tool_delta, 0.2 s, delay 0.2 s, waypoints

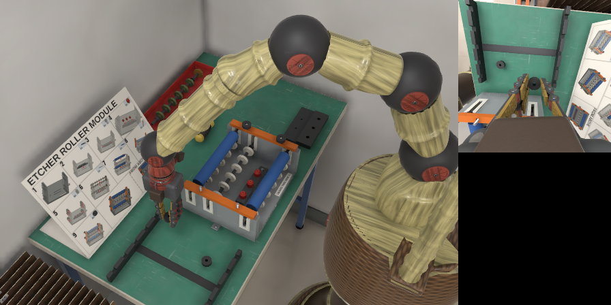R -160 1112 719, -1 100 0, -93 0 38, 27. Base. Camera 1232, 0 76 65, 100 0 0

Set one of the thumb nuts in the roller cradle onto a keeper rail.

R485493471501500467491 B500500500
